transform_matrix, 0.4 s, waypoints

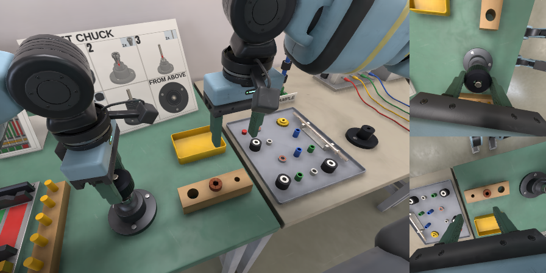R 447 -172 977, 0 0 -100, 0 100 0, 66. L 456 58 922, 0 0 -100, -99 14 0, 52. Base. Camera 216 -28 1231, 67 -24 -70, -34 -94 0
right matrix: -1.000 0.000 0.004 0.447 0.000 1.000 0.001 -0.172 -0.004 0.001 -1.000 0.977; gripper: 0.066
left matrix: -0.142 -0.990 0.000 0.456 -0.990 0.142 0.001 0.058 -0.001 0.000 -1.000 0.922; gripper: 0.052
base: 0.000 0.000 0.000

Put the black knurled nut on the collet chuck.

right matrix: -1.000 0.001 0.003 0.447 0.001 1.000 -0.001 -0.172 -0.003 -0.001 -1.000 0.976
left matrix: -0.142 -0.990 0.000 0.456 -0.990 0.142 0.000 0.057 0.000 0.000 -1.000 0.882; gripper: 0.043
